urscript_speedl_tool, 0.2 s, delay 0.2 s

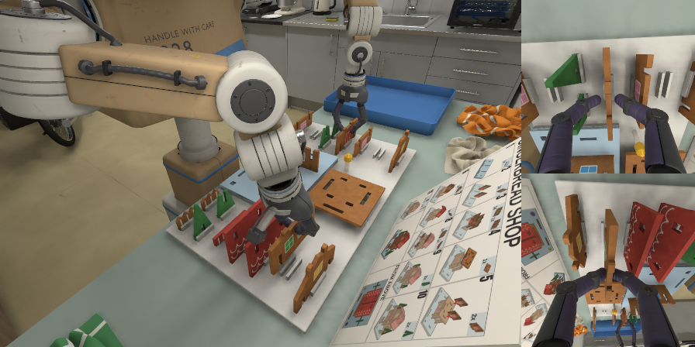R 36 397 350, 17 94 30, -78 -6 62, 1, tips 0 -8 145, 0 10 146. L 250 452 801, 0 100 -1, 78 0 -62, 20, tips 0 18 146, 0 -18 146. Base. Camera 528, -4 61 79, 100 7 0

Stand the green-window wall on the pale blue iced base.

speedl(in_tool([-0.198, 0.018, 0.005, 0.00, 0.00, 0.00]), a=5) # right
rq_move(255) # right
set_thumb([0.000, 0.000, 0.000]) # right
set_index([0.000, 0.000, 0.000]) # right
speedl(in_tool([0.000, 0.000, 0.000, 0.00, 0.00, 0.00]), a=5) # left
rq_move(216) # left
set_thumb([0.000, 0.000, 0.000]) # left
set_index([0.000, 0.000, 0.000]) # left
set_base([0.000, 0.000, 0.00])
